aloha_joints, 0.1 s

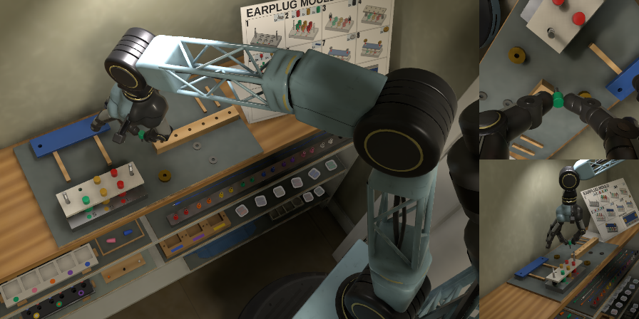R joints -3 15 11 99 -9 62 -3, 679 111 126, 8 -6 -99, 94 35 6, 10, tips 0 -19 175, 30 95 177, 0 15 178, -30 94 177. Torso joints 261. Camera 187 508 1108, 25 -44 -86, -74 -66 12
[-0.048, 0.267, 0.200, 1.732, -0.153, 1.087, -0.049, 0.07, 0.000, -0.019, 0.175, 0.030, 0.095, 0.177, 0.000, 0.015, 0.178, -0.030, 0.094, 0.177, 0.261]

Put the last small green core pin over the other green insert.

[-0.082, 0.291, 0.226, 1.694, -0.156, 1.096, -0.063, 0.00, 0.000, -0.013, 0.172, 0.030, 0.095, 0.177, 0.000, 0.005, 0.174, -0.030, 0.095, 0.177, 0.260]
